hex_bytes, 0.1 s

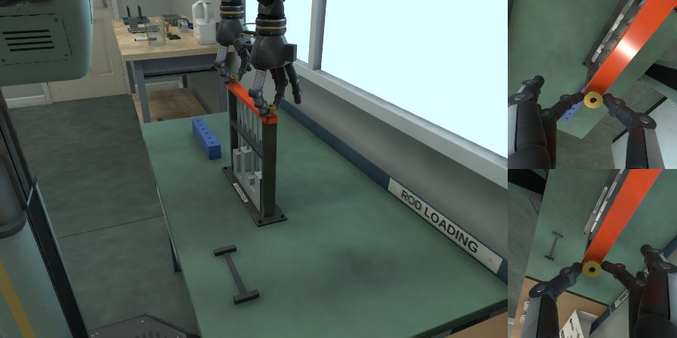R 32 273 754, 0 100 0, 61 0 80, 27, tips 0 -24 145, 23 78 145, 0 21 147, -23 78 145. L -56 273 988, 0 100 0, -65 0 -76, 27, tips 0 25 145, 23 -78 145, 0 -20 146, -23 -88 141. Base. Camera 570, 0 49 87, 100 1 0

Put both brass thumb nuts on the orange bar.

8157FD8017FE7FF532C158007DF80180080080080081C7FF8008008007EC7F57FA7FA80254BC058008278018008008008007D68058007EC7F0800800800
